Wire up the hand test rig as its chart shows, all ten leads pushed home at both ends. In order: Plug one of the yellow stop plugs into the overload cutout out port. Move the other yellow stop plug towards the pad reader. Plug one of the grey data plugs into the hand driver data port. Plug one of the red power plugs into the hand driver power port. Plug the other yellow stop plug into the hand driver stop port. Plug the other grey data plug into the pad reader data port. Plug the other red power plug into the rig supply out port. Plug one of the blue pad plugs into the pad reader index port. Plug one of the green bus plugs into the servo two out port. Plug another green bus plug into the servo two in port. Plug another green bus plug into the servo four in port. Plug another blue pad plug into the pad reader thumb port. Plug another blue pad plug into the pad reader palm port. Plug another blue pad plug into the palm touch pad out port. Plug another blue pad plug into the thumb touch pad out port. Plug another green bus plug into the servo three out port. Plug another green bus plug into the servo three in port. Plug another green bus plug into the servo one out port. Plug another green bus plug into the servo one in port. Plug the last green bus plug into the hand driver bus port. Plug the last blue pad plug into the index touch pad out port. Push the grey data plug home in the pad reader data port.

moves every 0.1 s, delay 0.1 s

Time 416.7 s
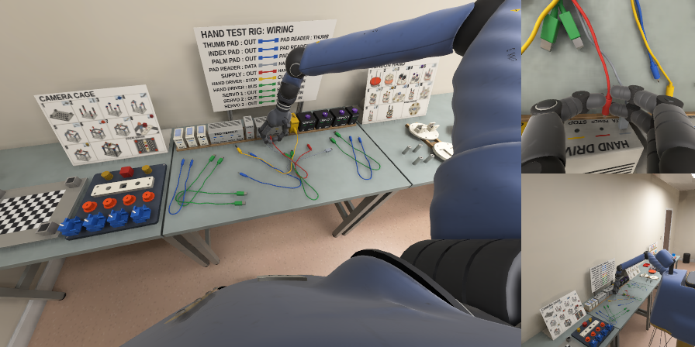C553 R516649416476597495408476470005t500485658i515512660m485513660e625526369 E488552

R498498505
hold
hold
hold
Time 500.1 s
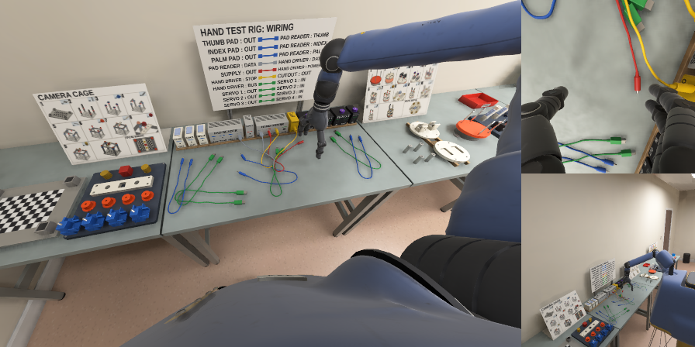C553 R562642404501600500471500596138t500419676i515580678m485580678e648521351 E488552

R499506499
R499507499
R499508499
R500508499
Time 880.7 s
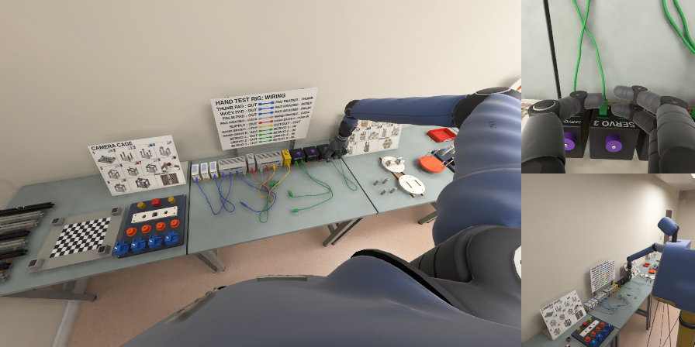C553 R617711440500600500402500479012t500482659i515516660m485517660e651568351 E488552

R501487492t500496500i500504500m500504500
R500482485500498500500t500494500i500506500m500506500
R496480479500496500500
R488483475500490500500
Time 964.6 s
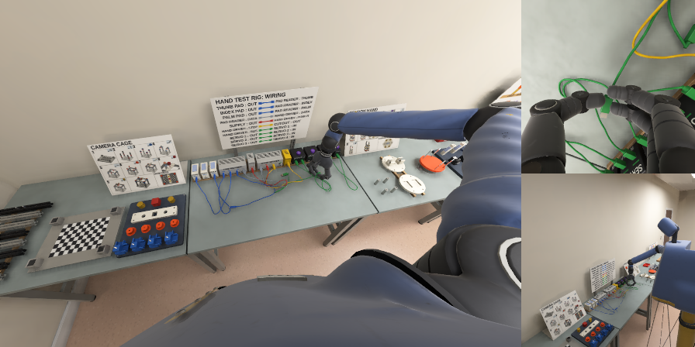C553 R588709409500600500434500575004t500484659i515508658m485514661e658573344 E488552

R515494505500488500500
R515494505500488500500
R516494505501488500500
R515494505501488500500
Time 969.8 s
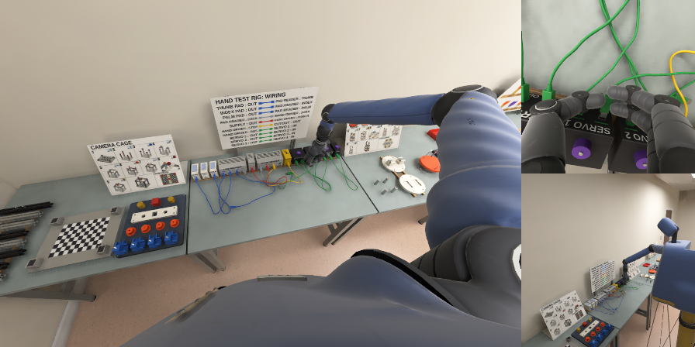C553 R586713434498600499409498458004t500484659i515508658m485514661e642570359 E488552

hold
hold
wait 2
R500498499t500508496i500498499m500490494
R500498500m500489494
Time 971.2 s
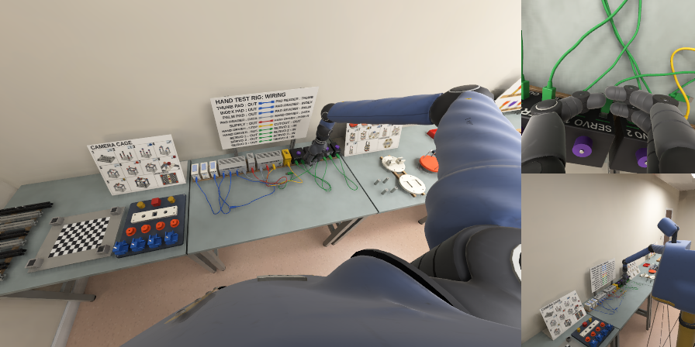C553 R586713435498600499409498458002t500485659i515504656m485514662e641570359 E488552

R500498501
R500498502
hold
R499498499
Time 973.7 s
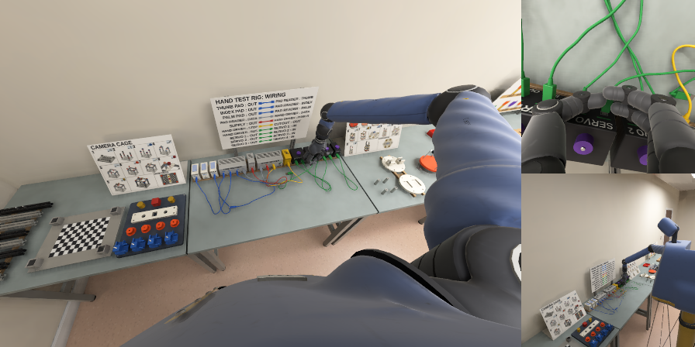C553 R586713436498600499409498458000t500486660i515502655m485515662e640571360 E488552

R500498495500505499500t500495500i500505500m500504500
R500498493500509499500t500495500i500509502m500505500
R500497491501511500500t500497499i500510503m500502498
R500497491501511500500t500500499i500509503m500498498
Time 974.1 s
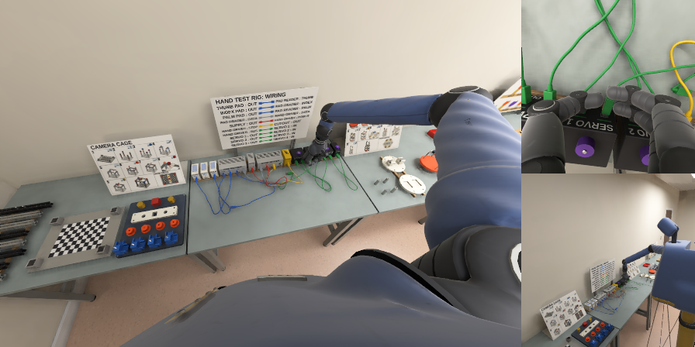C553 R586713435499600499406499467011t500481659i515508656m485520662e641571359 E488552

R496498493500509499500i500506503
R493498496500506499500
R494498498500503500500
R497498499500501500500
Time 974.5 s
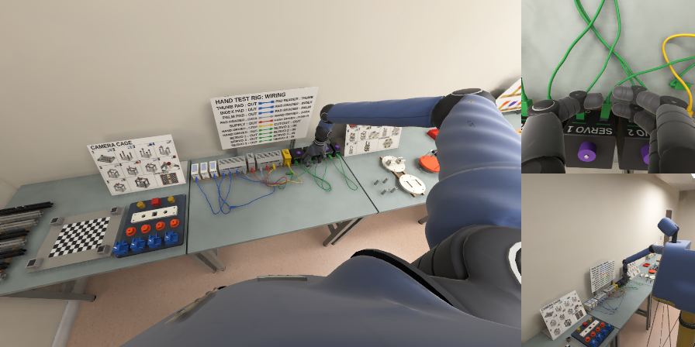C553 R584713432500600500402500479013t500481658i515516660m485517660e643572358 E488552

hold
hold
R498498499
R497498499
R497499499
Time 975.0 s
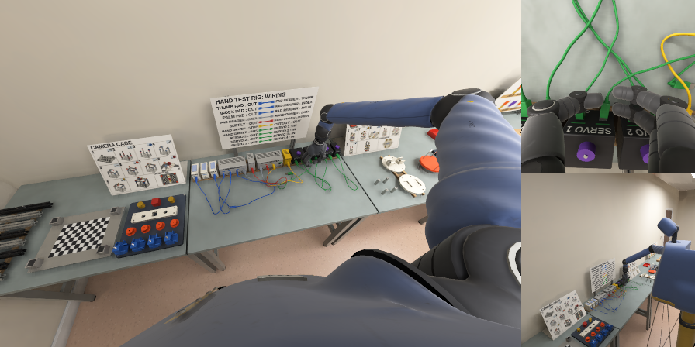C553 R584713433500600500402500479013t500481658i515516660m485517660e643572358 E488552

hold
hold
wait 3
R499498500
R499498501
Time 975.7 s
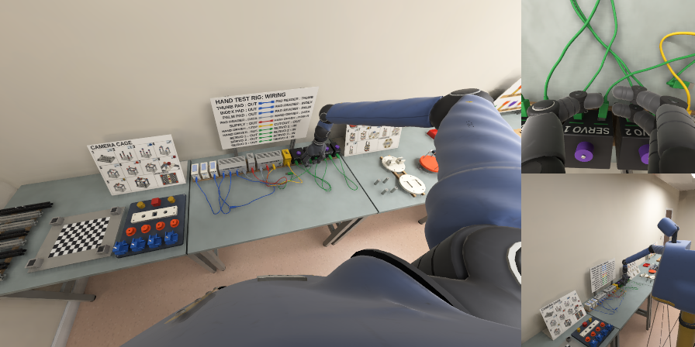C553 R583713433500600500402500479013t500482658i515516660m485517660e642572358 E488552

R499498501
R499498501
R499498502
hold
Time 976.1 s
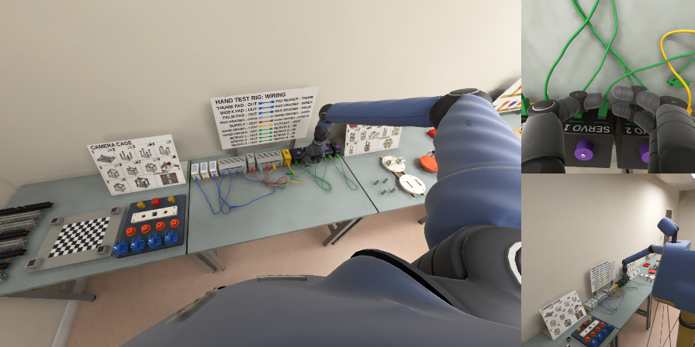C553 R583713433500600500402500479013t500481658i515516660m485517660e642572359 E488552

R499498503t500501500
R499498503
R499498503m500499500
R498498504
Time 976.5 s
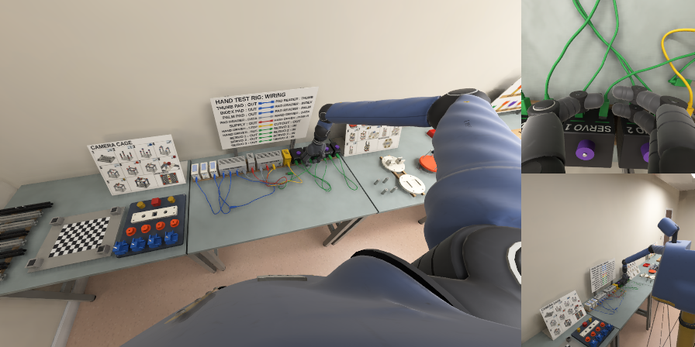C553 R584713434500600500402500479012t500482658i515516660m485517660e641573359 E488552

R498497505t500500501
R497497505
R497498504
R498498504
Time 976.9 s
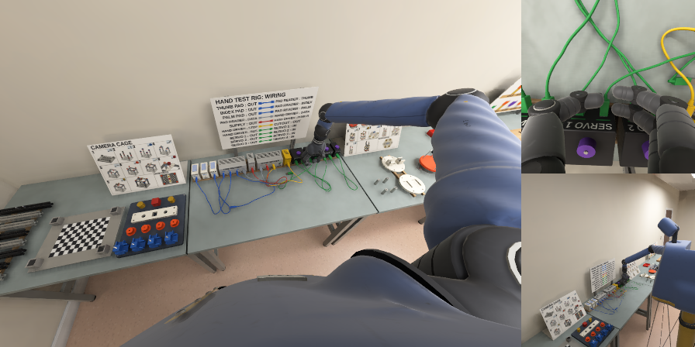C553 R584713435500600500402500479012t500482659i515516660m485517660e640573360 E488552

R497498505
R496498505
R496498506
R496498506
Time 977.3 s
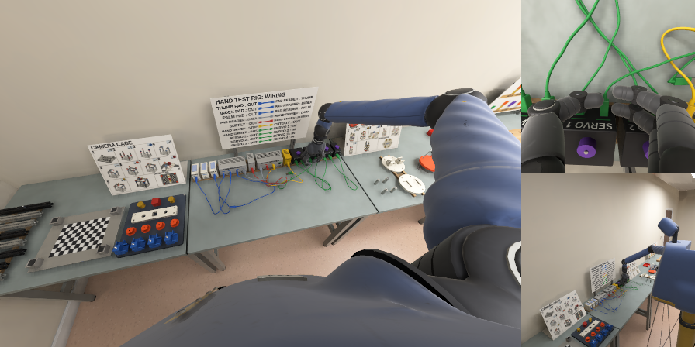C553 R584713436500600500402500479012t500482659i515516660m485517660e640573361 E488552

R499499499500500500500
hold
hold
hold
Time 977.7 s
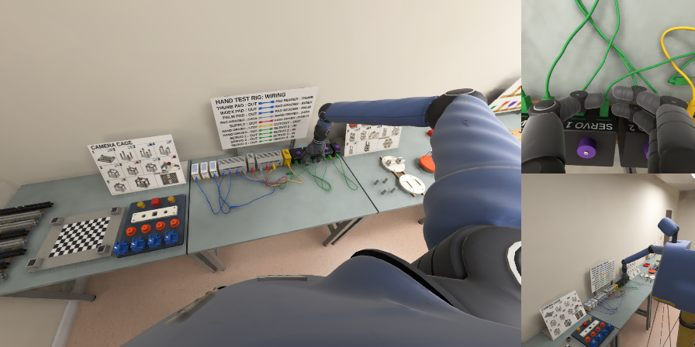C553 R584713435500600499402500480012t500482659i515516660m485517660e640573360 E488552

hold
Rt500500499
hold
R499498499
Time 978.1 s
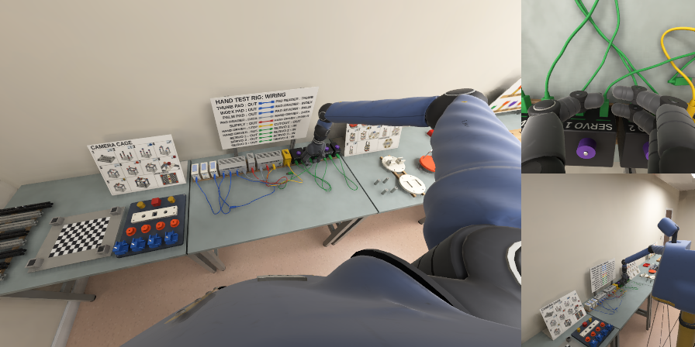C553 R584713435500600499402500480012t500482659i515516660m485517660e640573360 E488552

R499497497
R500496495
R501494494
R501491494
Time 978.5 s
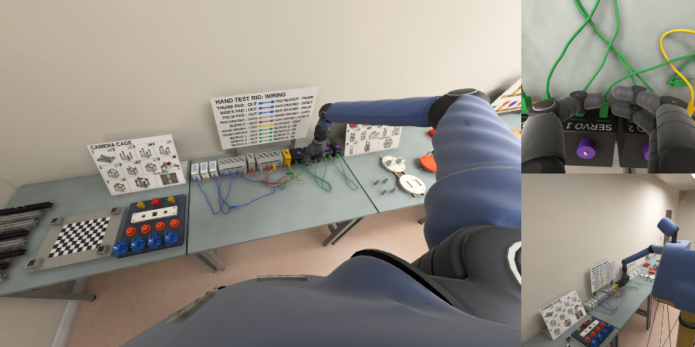C553 R584713434500600499402500479012t500482658i515516660m485517660e641573359 E488552

R501488495
R500488496
R500489496
R500493496
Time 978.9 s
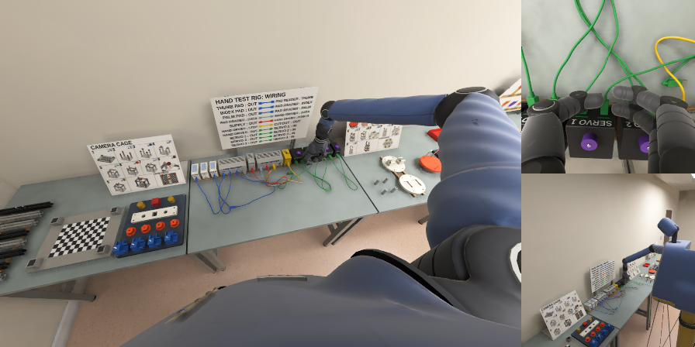C553 R584708433500600500402500479012t500482658i515516660m485517660e644571358 E488552

hold
hold
hold
R499488495500499500500i500501501
R498478490500497500500t500496501i500505501m500504500
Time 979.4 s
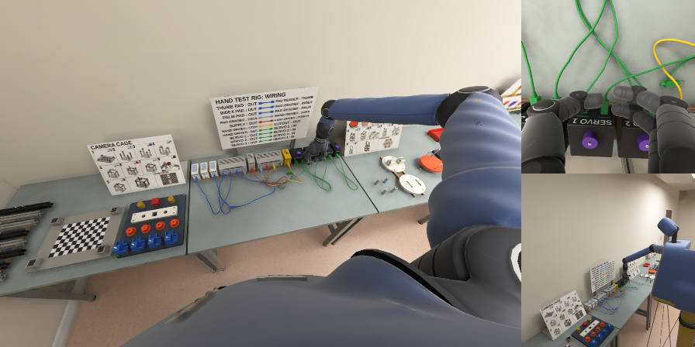C553 R585707432500600499402500479012t500482658i515516660m485517660e644570357 E488552

R493477485500491500500t500492500i500509500m500508499
R488481481500486500500t500497501i500504500m500504500
R486485480500484500500t500491501i500509500m500509500e504490498
R486486479500483500500t500497500i500503500m500503500
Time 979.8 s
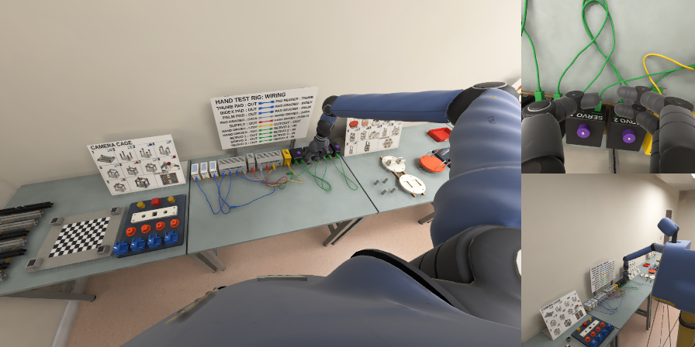C553 R581698425500600500407500464023t500476659i515522660m485522660e649564354 E488552

R487487479500482500500t500490500i500510500m500510500
R488487480500482500500t500498500i500502500m500502500
R487490480499482500500t500492501i500509502m500509502
R486491482499482500500t500498501i500502500m500502500
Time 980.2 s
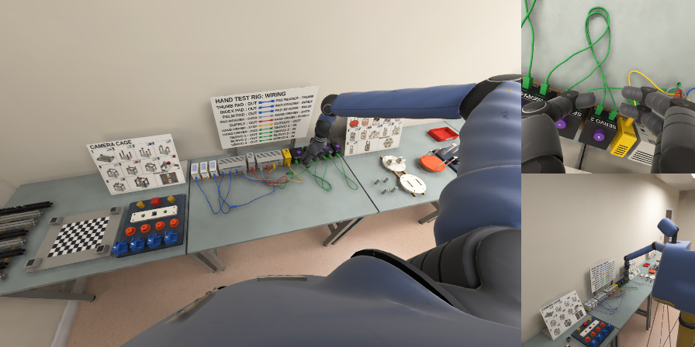C553 R577693418500600501418501443038t500469659i515530660m485530660e651561353 E488552

R485494485500482500500t500494503i500509507m500509507
R485497487500482500500i500504503m500505503
R485500487499482500500t500493509i500512514m500512514e495498505
R486500488499483500500t500493509i500503504m500504504
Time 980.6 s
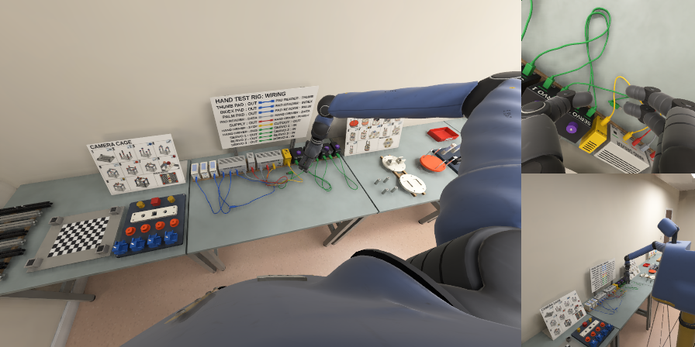C553 R570691411500600501440501420053t500463662i515538666m485538666e650559354 E488552

R486499488500482500500t500489512i500505508m500505508
R485498488500482500500t500496504i500500501m500500501
R485501487500482500500t500493504i500509505m500508505
R485500488500483500500t500501499i500501502m500501502
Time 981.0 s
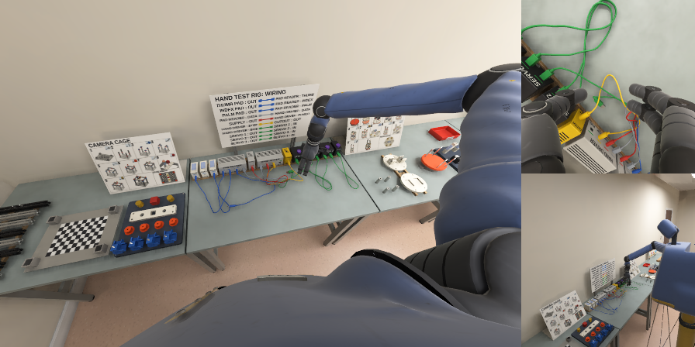C553 R565689406500600500461500408069t500453674i515544675m485544674e648556355 E488552

R486500488500483500500t500492502i500509503m500508503e493498505
R486501488500482500500t500490502i500509502m500509502
R485504489499482500500t500482502i500517501m500517501
R485508490498482500500t500498500i500502500m500502500
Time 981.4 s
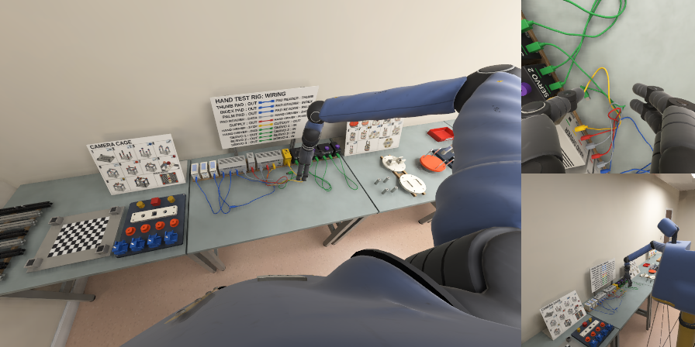C553 R558692402500600501487501401085t500445676i515553678m485553678e645558358 E488552

R484509493497483500500t500495500i500506500m500506500
R485514494497484500500t500497500i500504500m500504500
R488520496498488500500t500487500i500514500m500514500
R492525498499492500500t500483500i500518500m500518500
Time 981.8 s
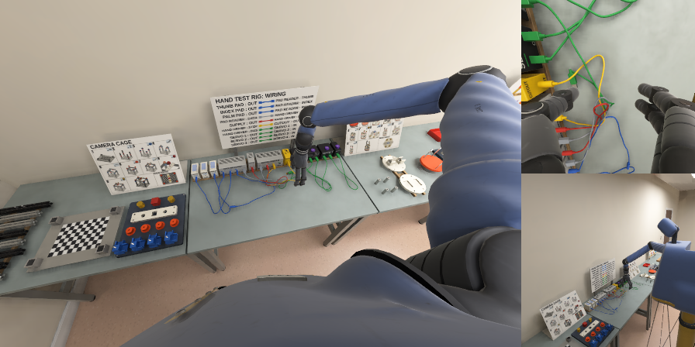C553 R552697398501600497514497401102t500437677i515562678m485562678e639560363 E488552

R496526499499496500500t500476500i500524500m500524500e489513506
R499525499500499500500t500481500i500514501m500514501
R500517500t500493500i500510499m500509499
R500510498t500495499m500504499
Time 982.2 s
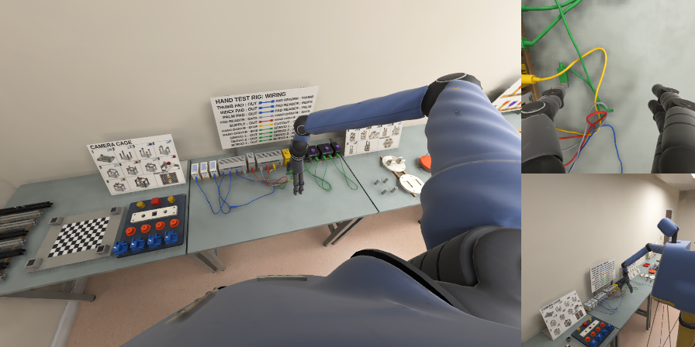C553 R550710398501600495521495402152t500411677i515587679m485587679e633566365 E488552

R499503498t500498499
R499500499
hold
hold
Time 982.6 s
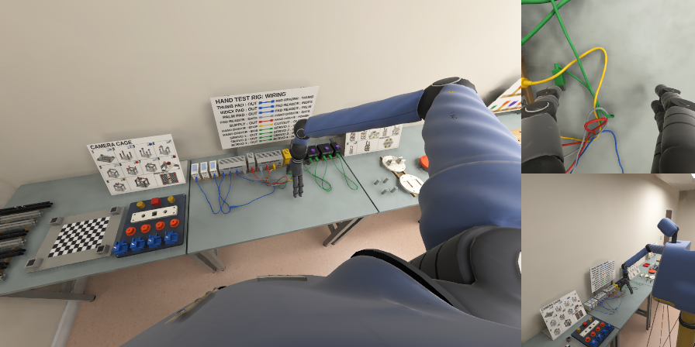C553 R550713398501600495521495402152t500408677i515590678m485590678e633568366 E488552

hold
R502499499
R504500500
R505500501
R505500501
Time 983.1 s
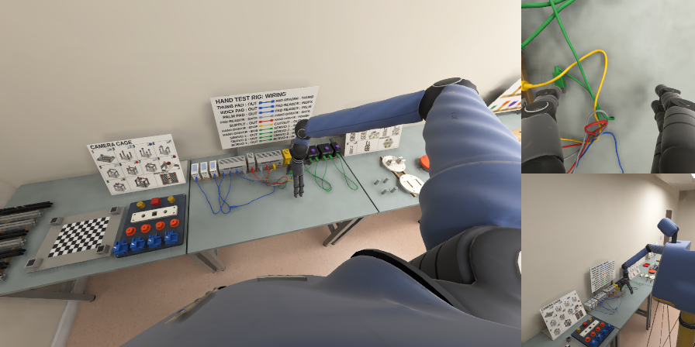C553 R552713398501600495521495402152t500408676i515590678m485591678e634568365 E488552

R504500500
R504501500
R503501500
R501501499
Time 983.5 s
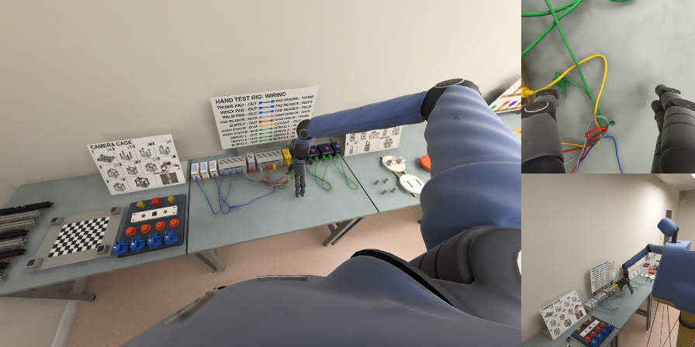C553 R554714399501600495521495402152t500408676i515590678m485591678e635569364 E488552

R500501498500501500500
hold
R500500498
R500498499t500501501
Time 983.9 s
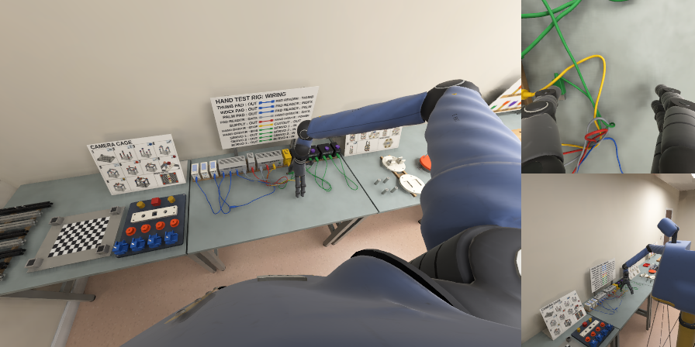C553 R554715399501600496520496402152t500407676i515590678m485591678e635569364 E488552

hold
R499499499
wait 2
Rt500502500
R500499498
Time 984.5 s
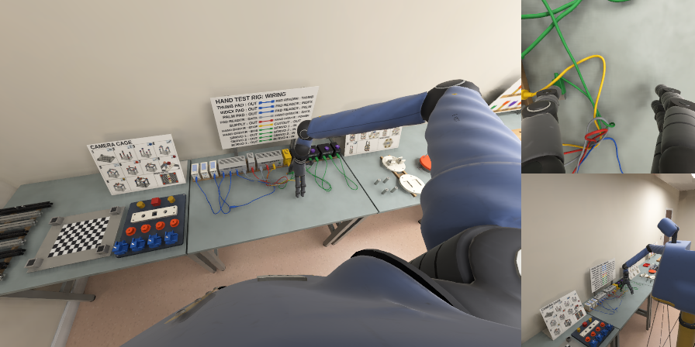C553 R554715399501600496520496402152t500407677i515590678m485591678e635569364 E488552

hold
R498500498
R496500498t500501501
R494499498
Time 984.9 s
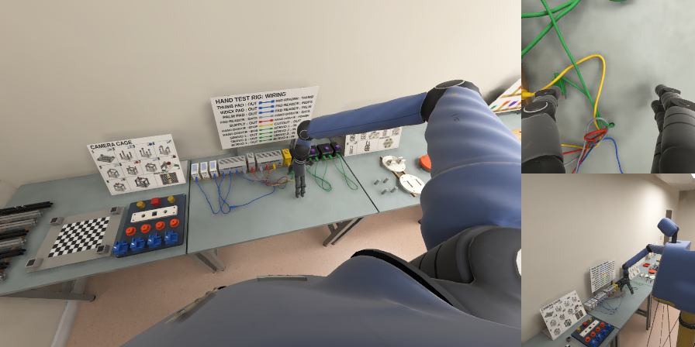C553 R554715399501600496520496402152t500408676i515590678m485591678e635569364 E488552

R494499497
R492500497499501500500
R489500497499505500500
R487500496499508500500
